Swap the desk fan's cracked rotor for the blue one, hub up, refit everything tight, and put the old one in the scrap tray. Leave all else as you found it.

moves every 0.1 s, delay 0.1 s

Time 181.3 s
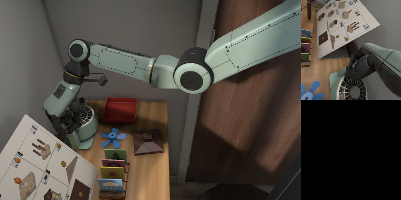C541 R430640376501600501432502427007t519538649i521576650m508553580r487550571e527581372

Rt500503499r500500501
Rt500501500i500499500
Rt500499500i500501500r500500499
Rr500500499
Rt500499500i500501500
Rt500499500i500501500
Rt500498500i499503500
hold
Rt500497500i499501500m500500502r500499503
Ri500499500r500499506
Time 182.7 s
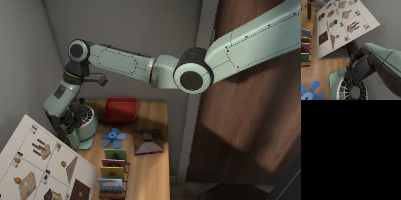C541 R430640376502600501432502427013t519533649i520579650m508553583r487549578e527581372

Rm500500503
Rt500499500i500501500m500500503
R500500500500506500500t500498500i500502500
R500500500500513500500m500500503
R500501499500519501500
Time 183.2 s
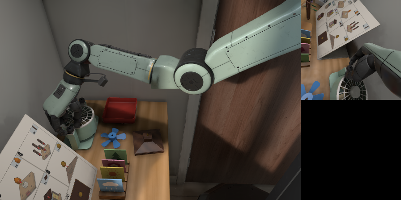C541 R430640376502600501429502429015t519533649i520580650m508553587r487548579e528582372

R500500500500523501500
R500500500500527500500
R499500500500530500500
R499501500501531501500
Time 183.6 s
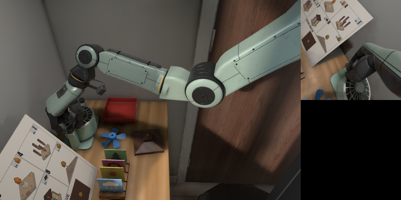C541 R430640376501600500409501458016t519531649i520581650m508553589r487548579e535591367

R499501500501531501500
R500501500501532500500
R500501500501531500500
R500500500501530501500
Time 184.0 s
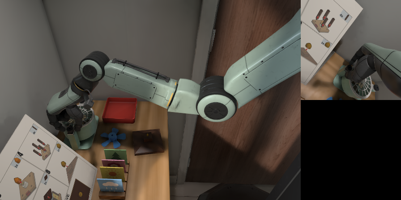C541 R429640376501600500400501505016t519531649i520581650m508553589r487548579e541596360

R500501500501531501500
R500500500501530500500
R500500500501527500500
R500500500500522500500
